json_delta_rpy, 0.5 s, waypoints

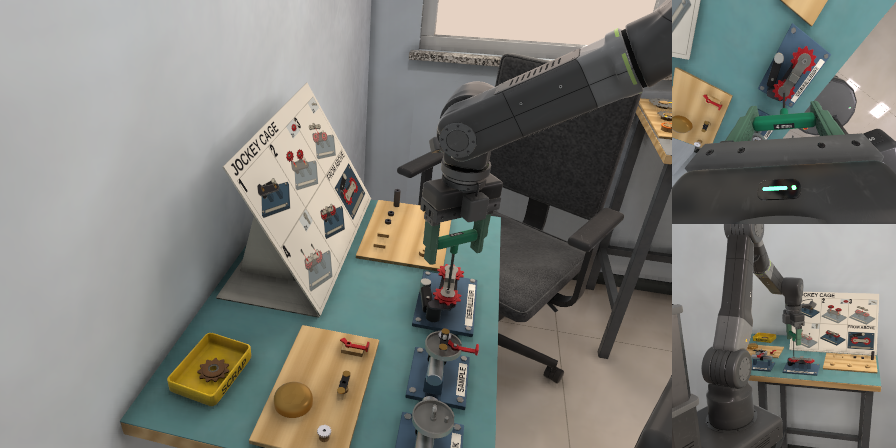R 498 90 139, -1 0 -100, -43 -90 0, 75. Base. Camera 152 750 635, 57 -63 -53, -74 -68 1

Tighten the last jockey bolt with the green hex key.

{"arm": {"position": {"x": 0.1, "y": 0.8, "z": -0.4}, "rotation": {"roll": 0.1, "pitch": -0.3, "yaw": 31.6}, "grip": 0.59}, "base": {"forward": 0.1, "left": 0.0, "turn_left": 0.0}}
